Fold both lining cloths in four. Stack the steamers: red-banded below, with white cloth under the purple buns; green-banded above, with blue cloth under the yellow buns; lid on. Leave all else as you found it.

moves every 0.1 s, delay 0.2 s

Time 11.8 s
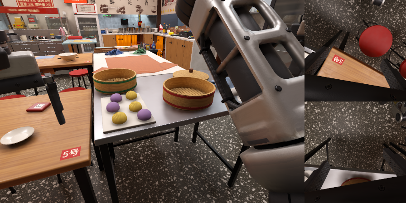C529 R589532336500600500422500438110e520490317 L443543299500600500422500438110e404513244 E461528

hold
E504510
E515536
E528569
E539596
E544606
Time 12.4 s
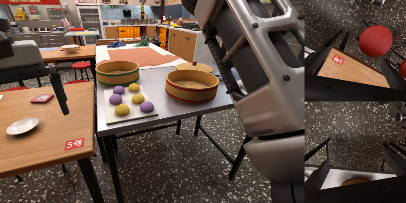C533 R592530334500600500420500441110e523488317 L446541301500600500420500441110e404511247 E463533

E540596
E528567
hold
hold
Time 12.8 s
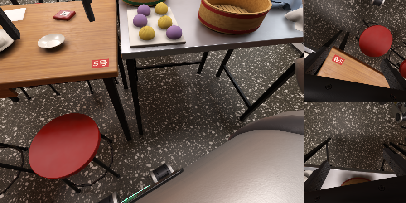C558 R610521320500600500410500456110e539479316 L460532314500600500410500456110e409502269 E473557

hold
hold
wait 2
R493500501
R485500502
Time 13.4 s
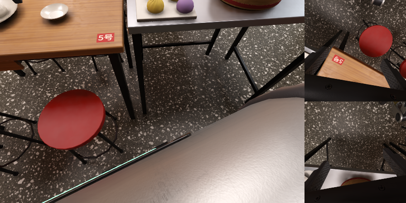C563 R612520318500600500409500459110e541478316 L462531317500600500409500459110e411501273 E475562

R476500502
R471500503
R466500504
R464500504
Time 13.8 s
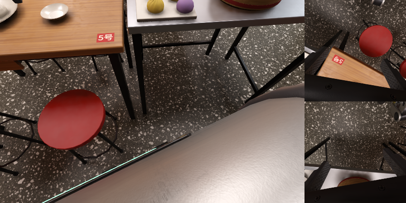C563 R607520319500600500409500459110e536479316 L462531317500600500409500459110e410501273 E475562

R463500504
R463500504e468508490
R463500504e468508488
R463500503
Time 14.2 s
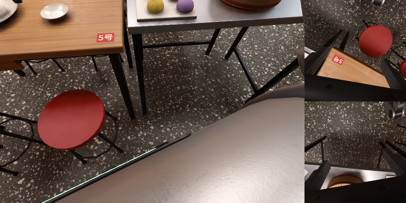C563 R591520320500600500409500459110e521483314 L462531317500600500409500459110e411501273 E475562

R463500504
R463500504
R466499503
R469500503e481520494
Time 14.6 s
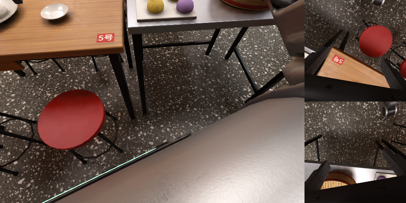C563 R575520322500600500409500459110e508488309 L462531317500600500409500459110e410501273 E475562

R475500503e487524502
R484500503e493518504
R493500501e498508503
hold
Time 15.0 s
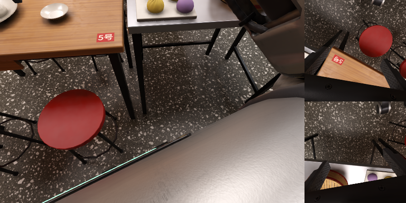C563 R562520324500600500409500459110e499496306 L462531317500600500409500459110e411501273 E475562

hold
hold
B500500497
B498500490
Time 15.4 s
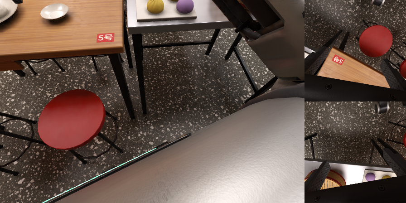C563 R560520324500600500409500459110e498498307 L462531317500600500409500459110e410501273 E475562

B496500479
B494500467
R501500500 L501500500 B492500456
B490501446
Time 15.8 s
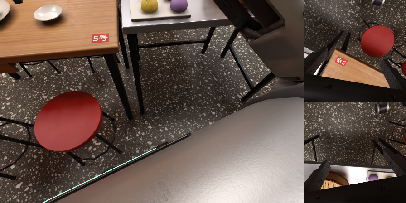C563 R560520324500600500409500459110e497498307 L462531317500600500409500459110e410501272 E475562

R501500499 B489501438
L501500500 B488501432
B487501427
R501500500 B487501424
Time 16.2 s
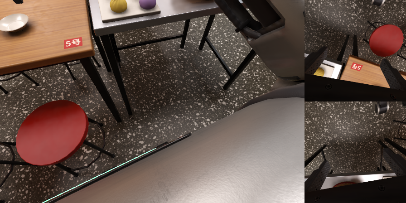C563 R560520324500600500409500459110e496498307 L463531317500600500409500459110e409501271 E475562

B487501422
R500500500 B486501422
B486501424
B487501428
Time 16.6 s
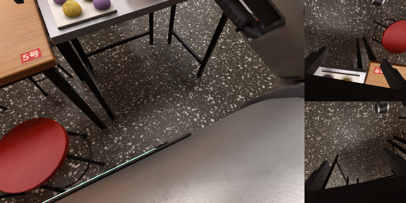C563 R560520324500600500409500459110e496498307 L463531317500600500409500459110e409501271 E475562

B489501433
B490500439
B491500448
B492500457
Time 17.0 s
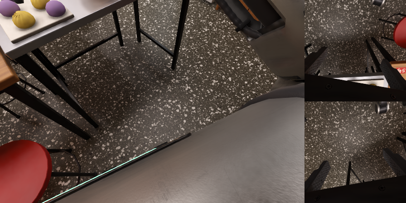C563 R560520324500600500409500459110e496498307 L463531317500600500409500459110e409501271 E475562

R499500500 L499500500 B494500468
R499500501 L499500500 B496500479
R499500501 B499500490
L498500500 B500500493
